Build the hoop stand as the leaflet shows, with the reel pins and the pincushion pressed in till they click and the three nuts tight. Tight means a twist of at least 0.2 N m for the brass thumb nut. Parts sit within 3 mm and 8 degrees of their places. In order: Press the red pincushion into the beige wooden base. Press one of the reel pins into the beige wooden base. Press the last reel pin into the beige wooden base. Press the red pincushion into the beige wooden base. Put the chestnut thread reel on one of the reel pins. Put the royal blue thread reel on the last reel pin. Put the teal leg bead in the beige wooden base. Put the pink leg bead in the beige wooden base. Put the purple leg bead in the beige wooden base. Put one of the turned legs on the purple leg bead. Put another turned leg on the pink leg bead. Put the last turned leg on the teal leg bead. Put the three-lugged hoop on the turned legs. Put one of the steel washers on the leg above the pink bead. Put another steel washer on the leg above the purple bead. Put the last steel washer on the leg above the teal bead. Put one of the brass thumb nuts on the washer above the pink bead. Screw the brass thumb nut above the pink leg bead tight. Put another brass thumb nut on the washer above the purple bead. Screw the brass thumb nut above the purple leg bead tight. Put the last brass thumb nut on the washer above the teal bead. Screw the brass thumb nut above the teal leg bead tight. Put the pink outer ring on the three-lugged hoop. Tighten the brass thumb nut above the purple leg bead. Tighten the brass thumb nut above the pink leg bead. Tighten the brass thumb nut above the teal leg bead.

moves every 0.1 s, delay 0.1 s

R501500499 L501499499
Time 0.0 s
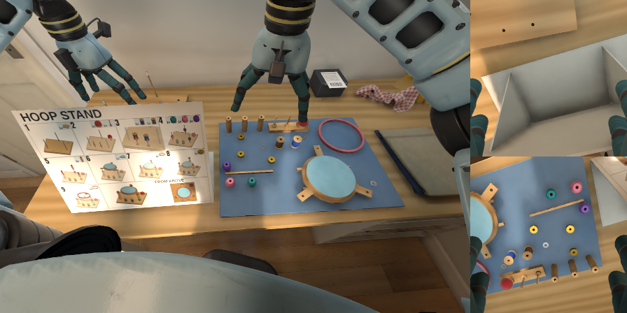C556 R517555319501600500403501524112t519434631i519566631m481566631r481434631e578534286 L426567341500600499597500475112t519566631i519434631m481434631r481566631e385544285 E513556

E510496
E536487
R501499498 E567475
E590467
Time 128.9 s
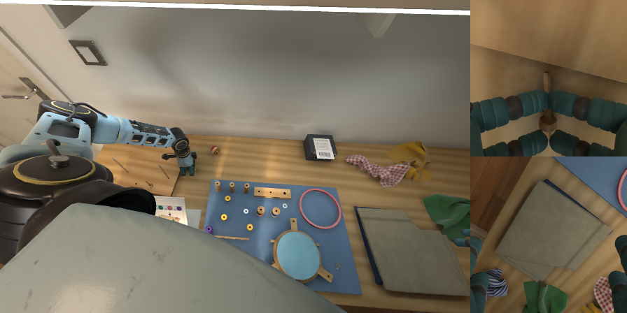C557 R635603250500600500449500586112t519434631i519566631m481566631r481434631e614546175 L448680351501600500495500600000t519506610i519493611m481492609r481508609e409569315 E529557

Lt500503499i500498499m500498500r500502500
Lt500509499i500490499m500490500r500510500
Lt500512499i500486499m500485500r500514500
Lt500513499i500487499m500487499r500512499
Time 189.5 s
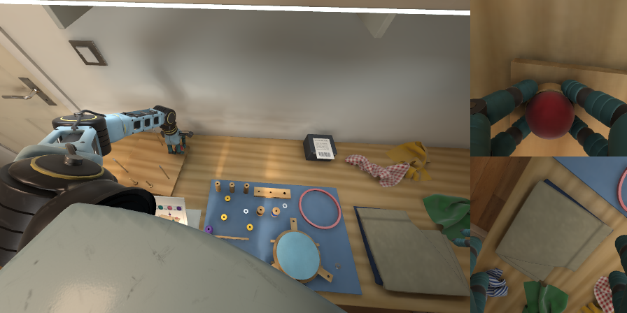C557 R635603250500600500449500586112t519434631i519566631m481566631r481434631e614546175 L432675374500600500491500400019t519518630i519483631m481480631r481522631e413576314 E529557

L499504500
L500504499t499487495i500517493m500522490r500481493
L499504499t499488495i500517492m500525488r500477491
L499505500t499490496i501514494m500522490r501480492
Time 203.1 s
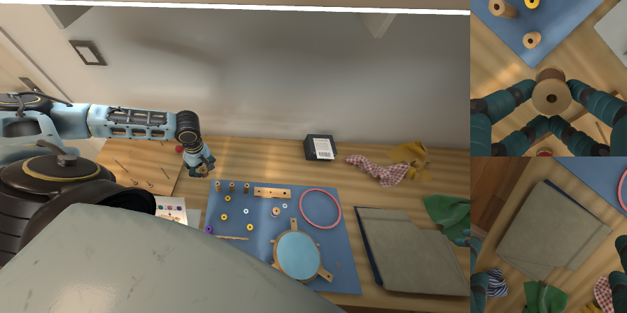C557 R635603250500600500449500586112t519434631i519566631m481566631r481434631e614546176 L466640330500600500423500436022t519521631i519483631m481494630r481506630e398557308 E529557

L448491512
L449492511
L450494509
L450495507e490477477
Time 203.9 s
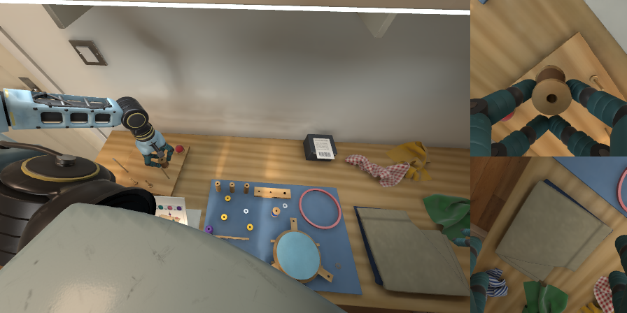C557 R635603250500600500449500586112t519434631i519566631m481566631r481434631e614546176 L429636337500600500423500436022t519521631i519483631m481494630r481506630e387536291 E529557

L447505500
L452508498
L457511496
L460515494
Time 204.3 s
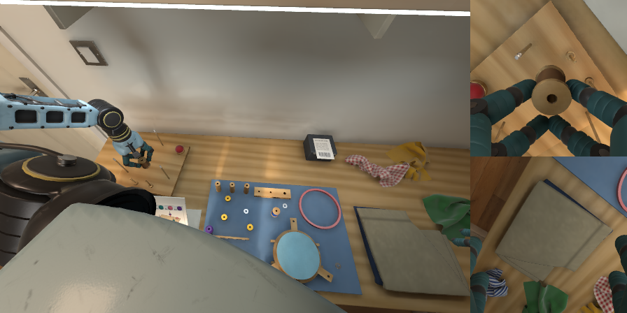C557 R635603250500600500449500586112t519434631i519566631m481566631r481434631e614546176 L410638338500600500423500436022t519521631i519483631m481494630r481506630e386531286 E529557

L462517495
L464518496
L468518496501500501500
L472517495
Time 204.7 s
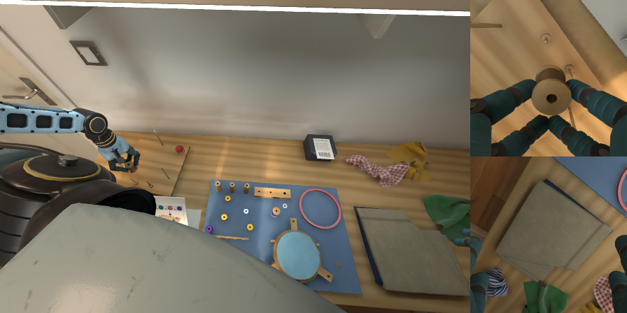C557 R635603250500600500449500586112t519434631i519566631m481566631r481434631e614546176 L396644336500600500423500436022t519521631i519483631m481494630r481506630e386532286 E529557

L478516495
L483516496
L489515497
L493513498
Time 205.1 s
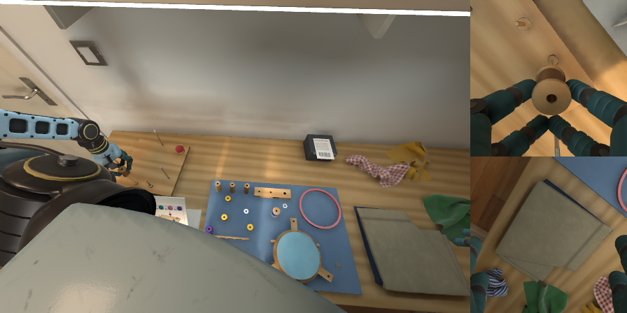C557 R635603250500600500449500586112t519434631i519566631m481566631r481434631e614546176 L388650335500600501423500436021t519521631i519483631m481494630r481506630e386535288 E529557

L498509499
L500506499
hold
hold
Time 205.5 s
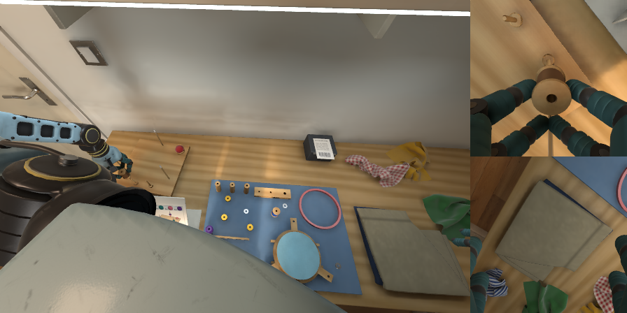C557 R635603250500600500449500586112t519434631i519566631m481566631r481434631e614546176 L386654335500600501423500436021t519521631i519483631m481494630r481506630e387537290 E529557

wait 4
L501500499
hold
hold
hold
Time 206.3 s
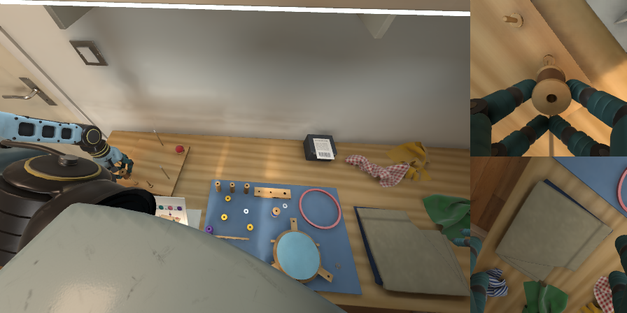C557 R635603250500600500449500586112t519434631i519566631m481566631r481434631e614546176 L387655335499600501423500436021t519521631i519483631m481494630r481506630e387537290 E529557

L500501498
L501503498499500500500
L501505499
L501506499
L500505499
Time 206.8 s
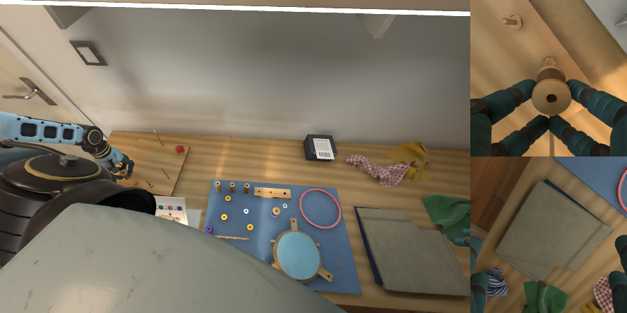C557 R635603250500600500449500586112t519434631i519566631m481566631r481434631e614546176 L387656335499600500423500436021t519521631i519483631m481494630r481506630e387538291 E529557

L500504499
hold
hold
hold
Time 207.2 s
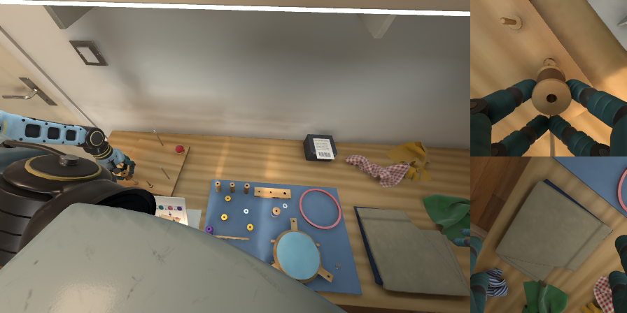C557 R635603250500600500449500586112t519434631i519566631m481566631r481434631e614546176 L387658335499600500423499436021t519521631i519483631m481494630r481506630e387539291 E529557

L499500500
L499501501
L500502501
L500503500
L500505499
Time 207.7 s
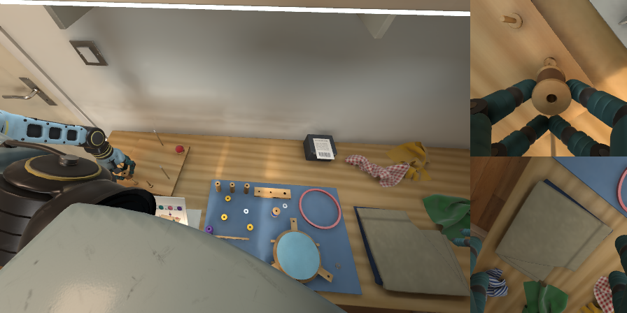C557 R635603250500600500449500586112t519434631i519566631m481566631r481434631e614546176 L387658335499600500423499436021t519521631i519483631m481494630r481506630e387540292 E529557

L499506498
L499509498
L499510499
hold
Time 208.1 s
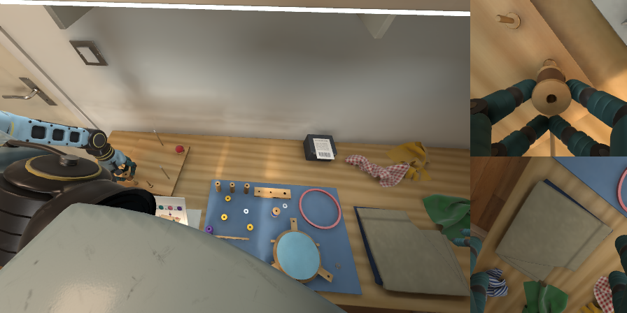C557 R635603250500600500449500586112t519434631i519566631m481566631r481434631e614546176 L387661335499600500423499436021t519521631i519483631m481494630r481506630e388541293 E529557

hold
hold
hold
L500503499
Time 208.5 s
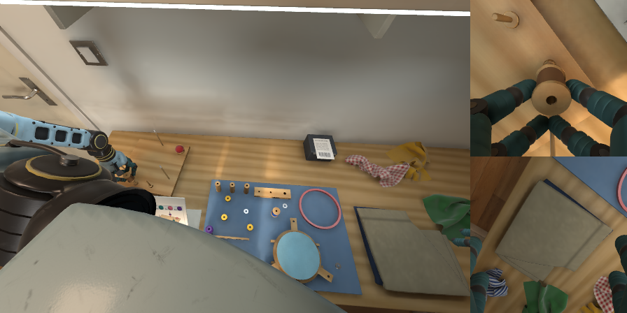C557 R635603250500600500449500586112t519434631i519566631m481566631r481434631e614546176 L387662335499600500423499436021t519521631i519483631m481494630r481506630e388543294 E529557

L501507498
L501510498
L500512499
L500513500
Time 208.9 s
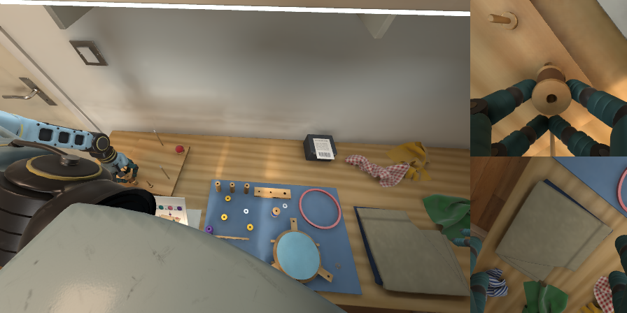C557 R635603250500600500449500586112t519434631i519566631m481566631r481434631e614546176 L387665335499600500423499436021t519521631i519483631m481494630r481506630e388544295 E529557

L499513500
L499511500
L499509500
hold
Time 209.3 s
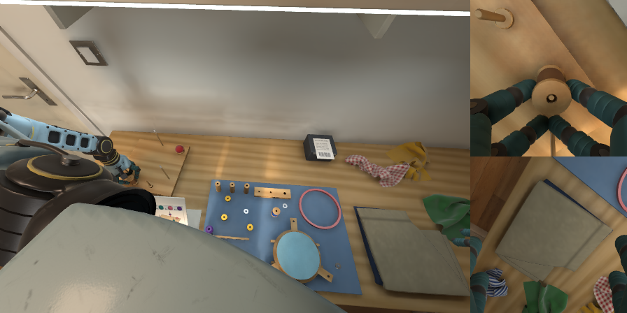C557 R635603250500600500449500586112t519434631i519566631m481566631r481434631e614546176 L387669335499600500423499436021t519521631i519483631m481494630r481506630e390547297 E529557

L499502499
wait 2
Lt500498499i500503499m500502499r500498499
Lt500501500i500501500m500499500r500499500
Lt500502500i500498500m500498500r500502500
Lt500504500i500496500m500496500r500504500
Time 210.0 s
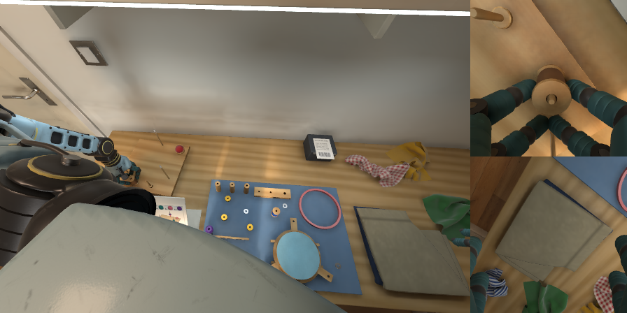C557 R635603250500600500449500586112t519434631i519566631m481566631r481434631e614546176 L387670335499600500423499436022t519521631i519483631m481493630r481507630e390549298 E529557

Lt500511500i500489499m500484500r500517500
Li500489500m500481501r500520501
Lt500503500i500492500m500484500
Lm500491500r500509500
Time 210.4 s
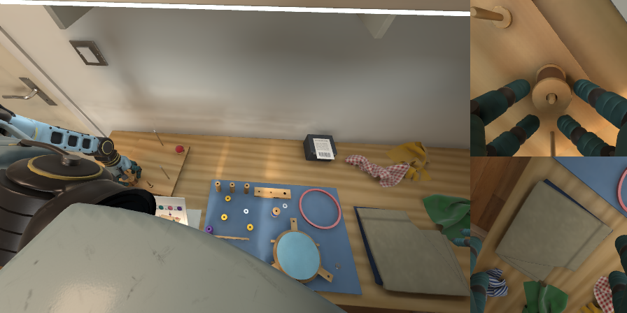C557 R635603250500600500449500586112t519434631i519566631m481566631r481434631e614546176 L387670335499600500423499436040t519531631i519474631m481480631r481520631e390549298 E529557

Li500499500
Lm500498500r500502500
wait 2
L500497499
L501493499
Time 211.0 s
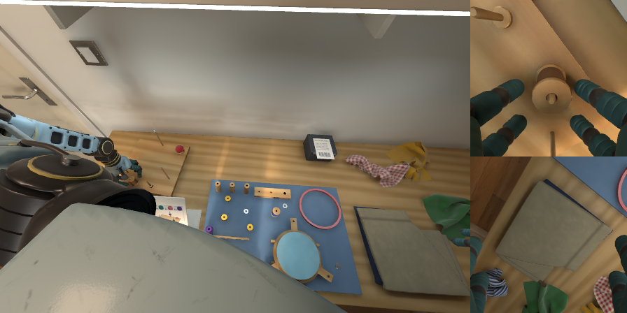C557 R635603250500600500449500586112t519434631i519566631m481566631r481434631e614546176 L387670335499600500423499436042t519530631i519471631m481471631r481528631e390549298 E529557

L501487499
L502480499
L503472500
L504466500
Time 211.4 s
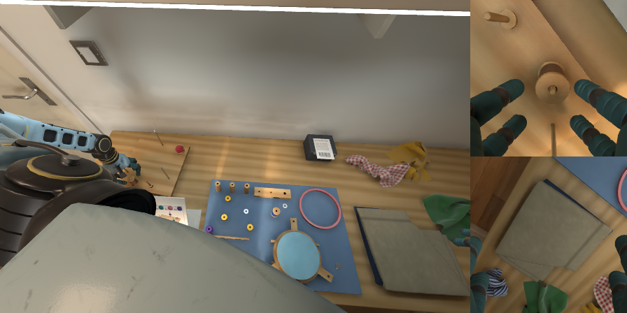C557 R635603250500600500449500586112t519434631i519566631m481566631r481434631e614546176 L387665335499600500423499436042t519530631i519471631m481471631r481528631e389546296 E529557

L509463501e493478480
L516462501500500500500
L524464501
L532468501
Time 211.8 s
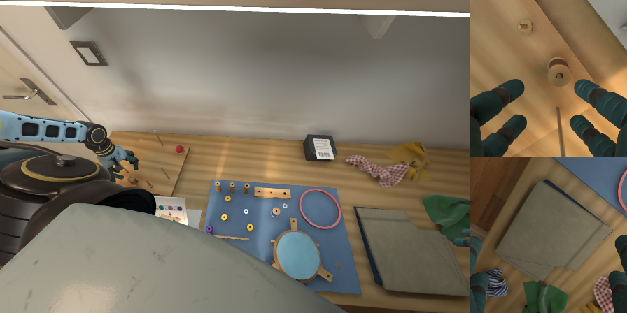C557 R635603250500600500449500586112t519434631i519566631m481566631r481434631e614546176 L391652336499600500423499436042t519530631i519471631m481471631r481528631e387538290 E529557

L541473501
L548478501
L553485501
L555490501
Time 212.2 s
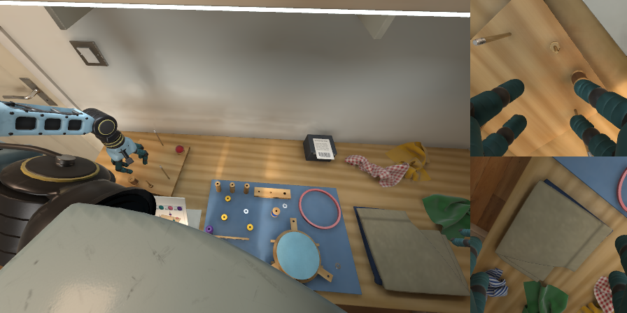C557 R635603250500600500449500586112t519434631i519566631m481566631r481434631e614546176 L406643336498600500423499436042t519530631i519471631m481471631r481528631e386533287 E529557

L558494499
L559495497
L560498494
L560501492
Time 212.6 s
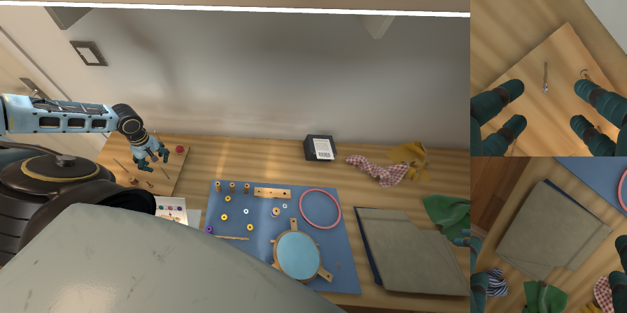C557 R635603250500600500449500586112t519434631i519566631m481566631r481434631e614546176 L427641336498600500423499436042t519530631i519471631m481471631r481528631e387537291 E529557

L559504489
L559506486
L558507482
L559507479
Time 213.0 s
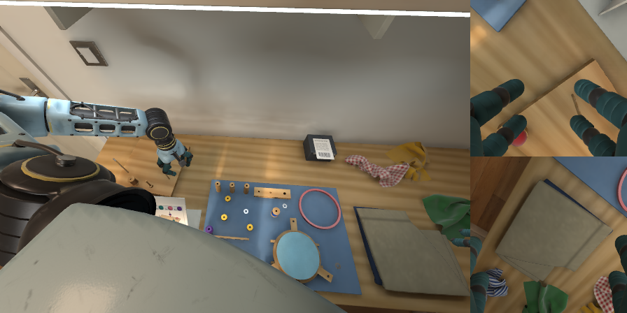C557 R635603250500600500449500586112t519434631i519566631m481566631r481434631e614546176 L448642332498600500423499436042t519530631i519471631m481471631r481528631e391546300 E529557

L559507479
L560507480
L559508481
L558508482
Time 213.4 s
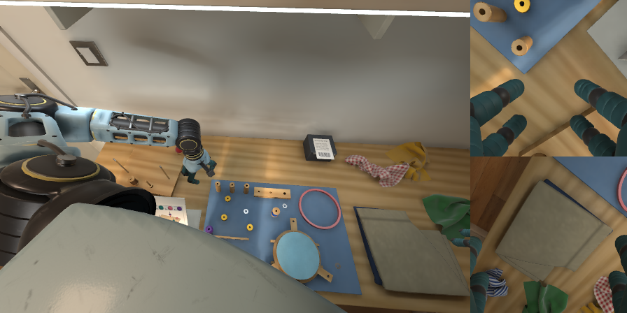C557 R635603250500600500449500586112t519434631i519566631m481566631r481434631e614546176 L470645325498600500423499436042t519530631i519471631m481471631r481528631e400560310 E529557

L557507482e543535522
L557506482501500499500e547532520
L558506481
L560505481
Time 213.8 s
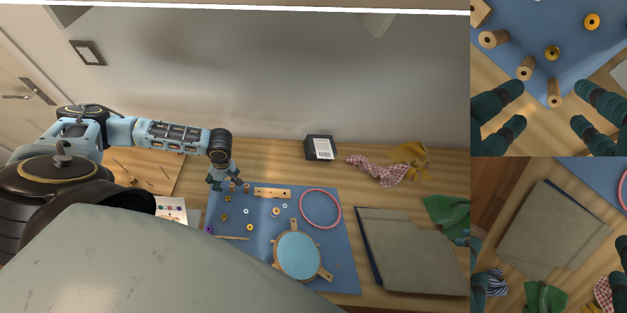C557 R635603250501600500449500586112t519434631i519566631m481566631r481434631e614546176 L491647318499600500423499436042t519530631i519471631m481471631r481528631e415573318 E529557

L559506481
L556507482
L554508482
L551508482
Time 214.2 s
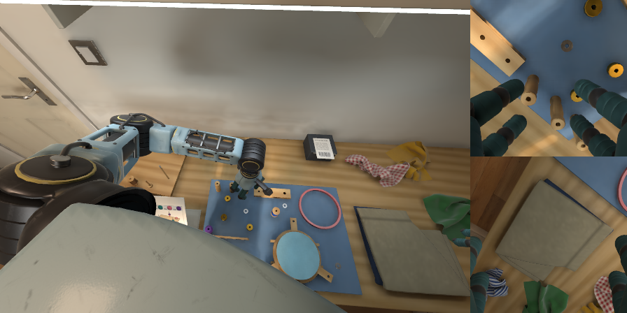C557 R634603250500600500449500586112t519434631i519566631m481566631r481434631e614546175 L512650312498600500423499436042t519530631i519471631m481471631r481528631e435583321 E529557

L547511481e548512494
L542514480
L534518483
L525521486
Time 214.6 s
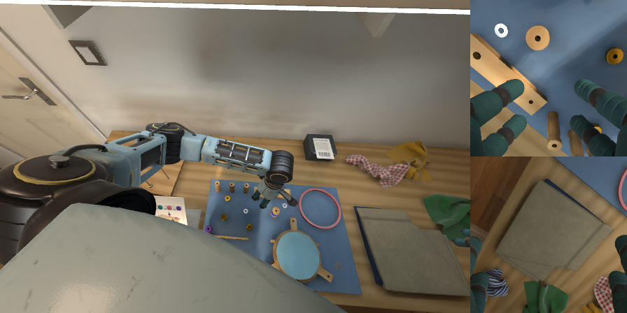C557 R634603250500600500449500586112t519434631i519566631m481566631r481434631e613546175 L529654305498600501423499436042t519530631i519471631m481471631r481528631e454588318 E529557

L515521490
L508519493
L503515496
L500511499
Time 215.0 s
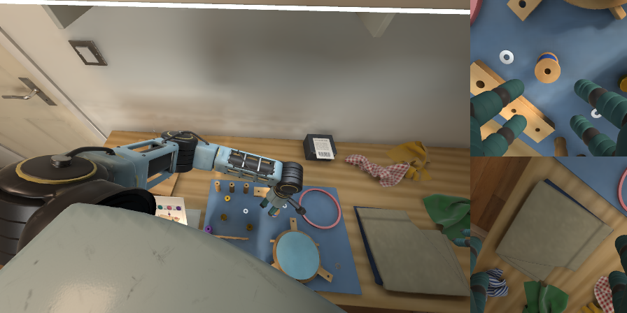C557 R634603250500600500449500586112t519434631i519566631m481566631r481434631e613546176 L535662301499600501423499436042t519530631i519471631m481471631r481528631e462592314 E529557

L499506500
hold
hold
hold
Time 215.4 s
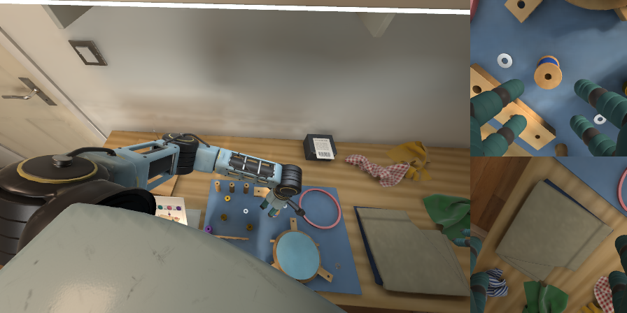C557 R634603250500600500449500586112t519434631i519566631m481566631r481434631e613546176 L536664301499600501423500436042t519530631i519471631m481471631r481528631e462593313 E529557

hold
hold
hold
L498499500
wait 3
L499502500
L499505500
L499509500
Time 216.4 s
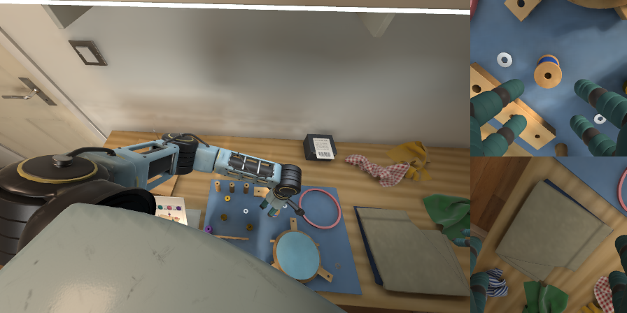C557 R634603250500600500449500586112t519434631i519566631m481566631r481434631e613546176 L535664301499600501423500436042t519530631i519471631m481471631r481528631e462593313 E529557

L500513500i500501500m500501500r500499500
L500517500500500499500t500496500i500506499m500506499r500494499
L500519500t500498500i500501500m500501500r500499500
L499518500t500497499i500505499m500504499r500495499
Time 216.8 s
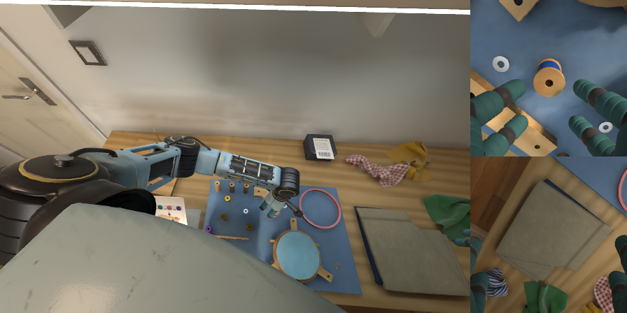C557 R634603250500600500449500586112t519434631i519566631m481566631r481434631e613546176 L536669302499600500423500436038t519528631i519474631m481474630r481526631e463594312 E529557

L499515500t499500500i500499500m500499500r500501500
L499511499m500499501
L499507500t500501501i500498501m500498501
hold
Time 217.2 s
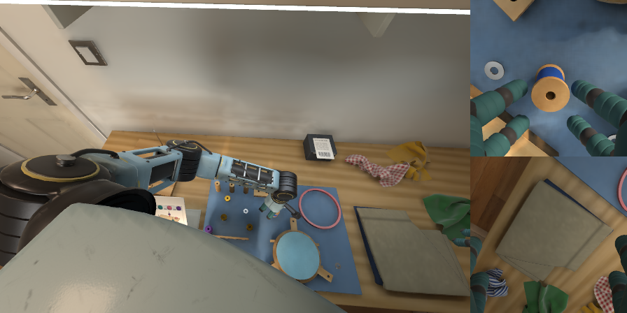C557 R634603250500600500449500586112t519434631i519566631m481566631r481434631e613546176 L536675302499600501423500436037t518527631i519474630m481474631r481526631e464596310 E529557

L499501500
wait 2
Lt500495500i500505500m500505500r500496501
hold
Lt500495500i500505500m500505500r500496500
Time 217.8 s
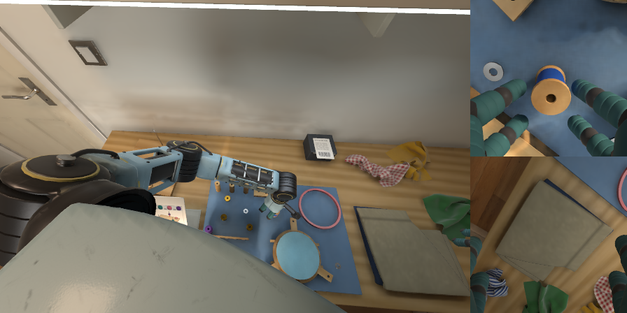C557 R634603250500600500449500586112t519434631i519566631m481566631r481434631e613546176 L536675302500600501423500436036t519526631i519474631m481474631r481526631e464596310 E529557

Lt500495500i500505500m500505500r500495500
Lt500495500i500505500m500505500r500494500
Lt500495500i500505500m500505500
Lt500499500i500501500m500505500r500495500
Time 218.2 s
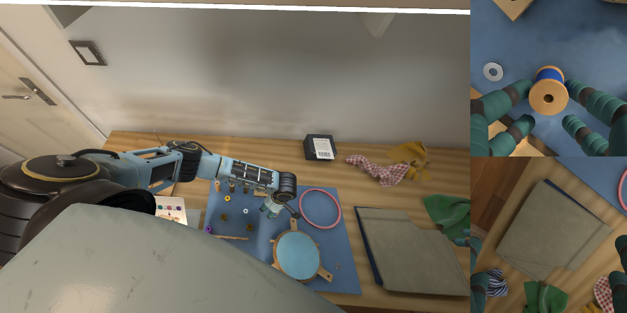C557 R634603250500600500449500586112t519434631i519566631m481566631r481434631e613546176 L536675302500600501423500436024t519520631i519480631m481480631r481520631e464596310 E529557

Lm500505500r500495500
Lm500505500r500495500
Lm500505500r500495500
Lm500505500r500495500
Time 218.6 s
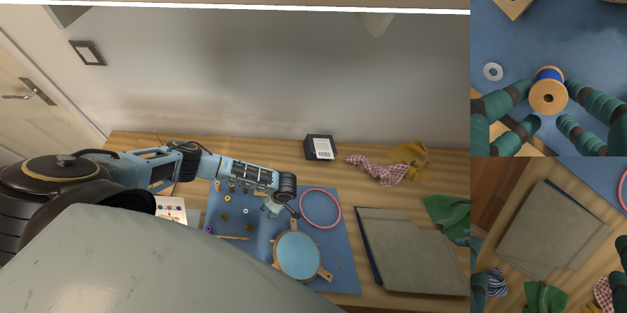C557 R634603250500600500449500586112t519434631i519566631m481566631r481434631e613546176 L536675302500600501423500436023t519520632i519480632m481486631r481514631e464596310 E529557

Lm500505500r500495500
Lm500505500r500495500
Lm500505500r500494500
L499499500t500497499i500505499m500502499r500497499
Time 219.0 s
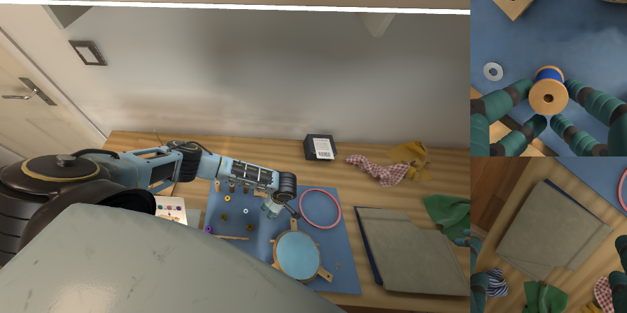C557 R634603250500600500449500586112t519434631i519566631m481566631r481434631e613546176 L536675302500600501423500436023t519520632i519480632m481492631r481508631e464596310 E529557

L499497500t500495498i500508497m500504497r500495497
L499493500
L499488500t500495499i500508498m500505498
L498484500i500507498
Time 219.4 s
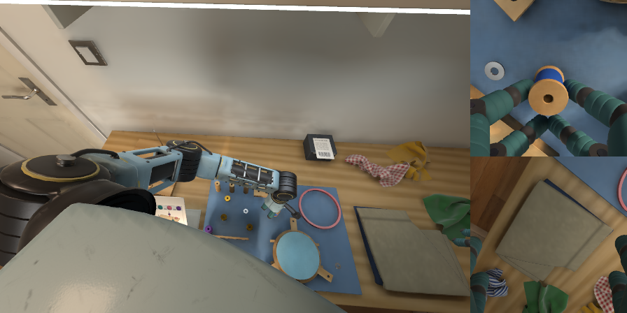C557 R634603250500600500449500586112t519434631i519566631m481566631r481434631e613546176 L536674302500600501423500436021t519519631i519481631m481493630r481506630e464596310 E529557

L496479500e497492509
L493476501
L488475503
L482476507
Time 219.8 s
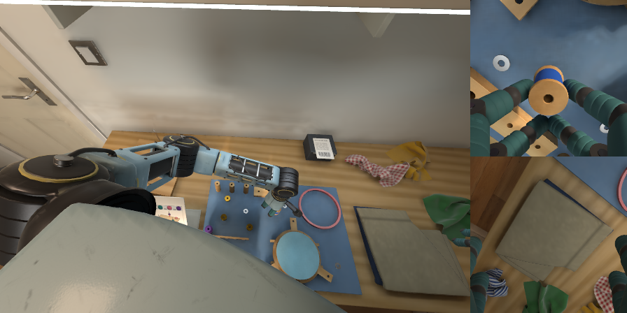C557 R634603250500600500449500586112t519434631i519566631m481566631r481434631e613546176 L535668302500600501423501436021t519518631i519481631m481493630r481506630e462593313 E529557

L474477511
L467479516
L460480519
L456481521
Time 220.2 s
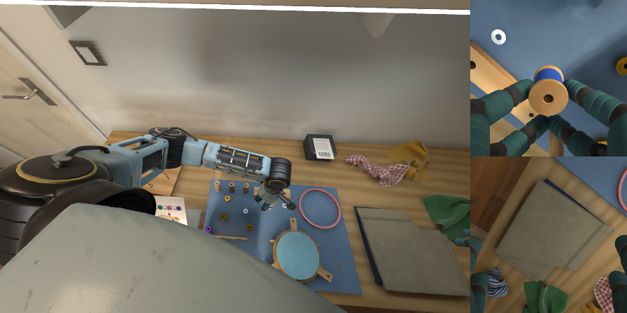C557 R634603250500600500449500586112t519434631i519566631m481566631r481434631e613546176 L527659306500600501423501436021t519518631i519481631m481494630r481506630e453590317 E529557

L454479522
L453479521500499501500
L453480520500497501500e456477504
L452482518500496501500e456475500
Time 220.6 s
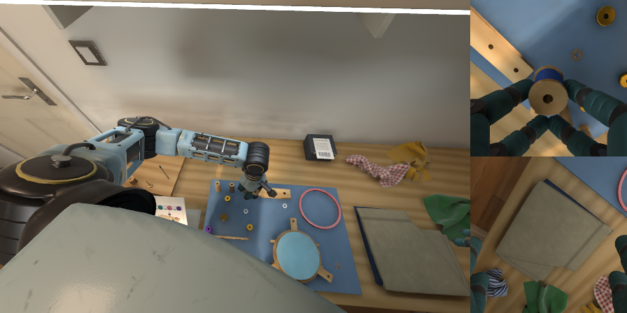C557 R634603250500600500449500586112t519434631i519566631m481566631r481434631e614546175 L512652313501600501423501436021t519518631i519481631m481494630r481506630e437584320 E529557

L450485516500494501500e455475496
L449487514499492501500
L447488513499489501500
L448487513499488500500
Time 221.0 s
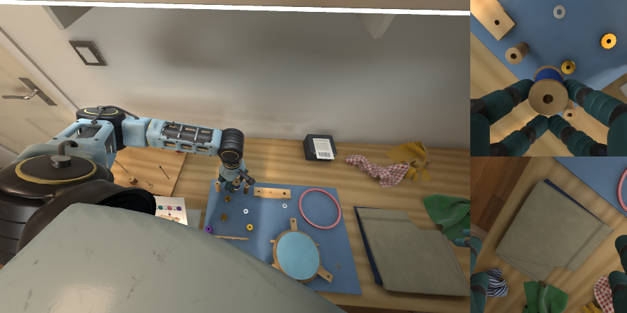C557 R635603250500600500449500586112t519434631i519566631m481566631r481434631e614546175 L495646319500600501428501431021t519518631i519481631m481494630r481506630e420575319 E529557

L448487513500488500500
L449488513500488501500
L449490514500488501500
L450490515500488501500
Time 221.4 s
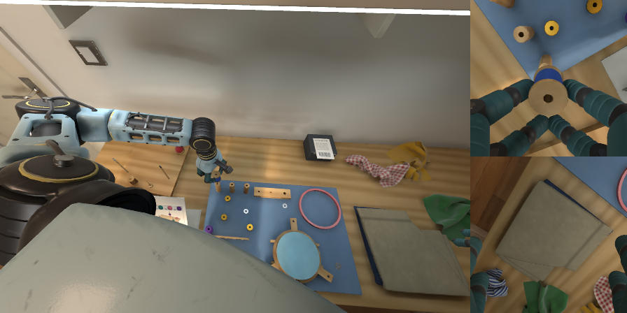C557 R635603250500600500449500586112t519434631i519566631m481566631r481434631e614546176 L476641324500600501439501421021t519518631i519481631m481494630r481506630e404564313 E529557

L450490514500489500500
L448491511500489500500
L447491507500489500500
L445492503500489501500
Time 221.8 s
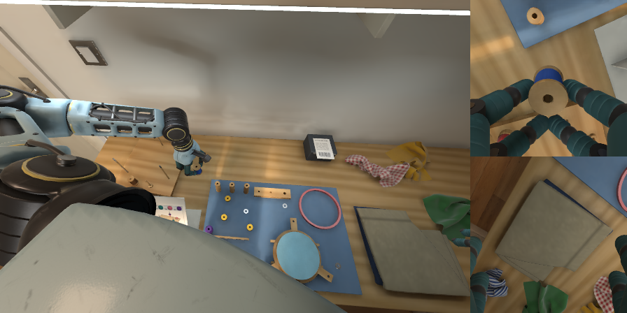C557 R635603250500600500449500586112t519434631i519566631m481566631r481434631e614546176 L458638330500600501451501413021t519518631i519481631m481494630r481506630e394551304 E529557

L444493501500490501500
L444495499500490501500e488469469
L446498497500490501500
L448500496500491500500
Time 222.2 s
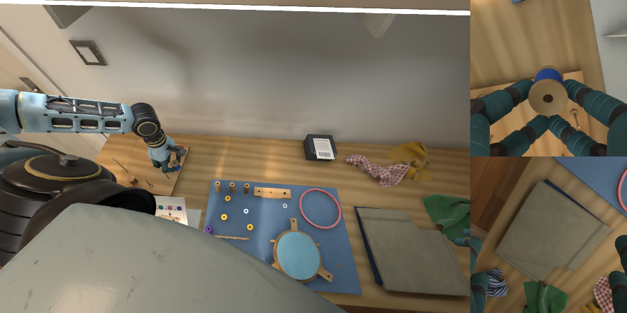C557 R635603250500600500449500586112t519434631i519566631m481566631r481434631e614546176 L439636331499600500463500407021t519518631i519481631m481494630r481506630e388538293 E529557

L449503496500492500500
L452507496500493501500
L456512496500494501500
L460516496
